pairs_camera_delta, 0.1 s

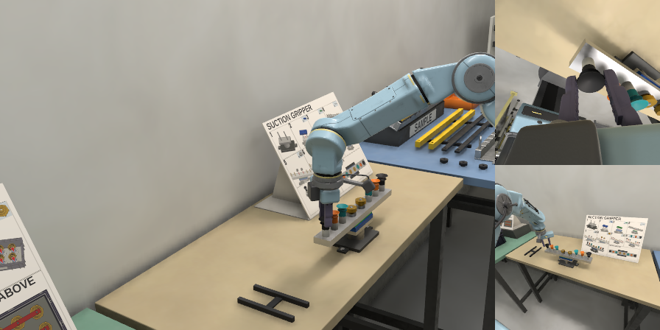R 183 128 1344, 4 94 34, -16 -33 93, 30. Base. Camera 715, -5 -94 -34

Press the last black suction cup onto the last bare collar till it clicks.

rotation rx=+0.2 ry=+0.0 rz=+0.1 grip=-30 | base forward=+0 left=+0 turn_left=+0.0
